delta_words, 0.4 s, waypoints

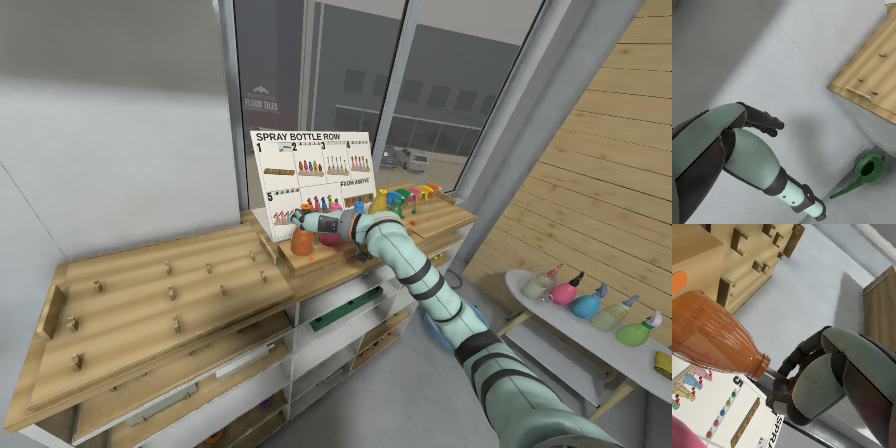R -36 275 452, -46 20 87, -89 -10 -45, 0, tips 15 30 90, 16 45 92, 5 36 57. L -457 80 -53, 0 100 0, 50 0 -86, 81, tips 13 10 103, 18 -89 104, 3 -90 105. Base. Head -31 19. Camera 415, 8 55 83, 99 -15 0

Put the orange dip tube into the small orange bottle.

R down 10 tipaway 0 open 1m500500500 L right 0 tipaway 0 B500500500 E501500
